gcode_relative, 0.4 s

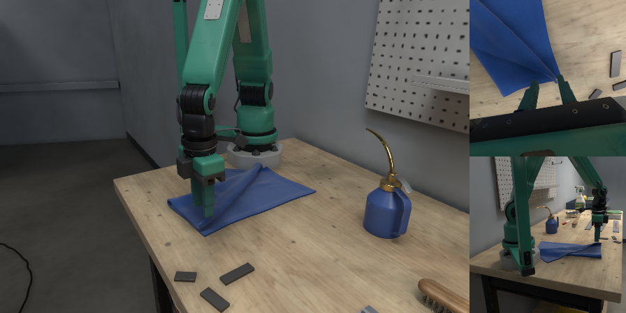R 380 -35 56, 0 0 -100, 69 72 0, 37. Camera 934 179 415, -89 -23 -39, -25 97 -1

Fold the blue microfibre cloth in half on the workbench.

G91 G1 X-78.8 Y-11.2 Z21.9 A0.0 B-0.3 C3.7 S37.0
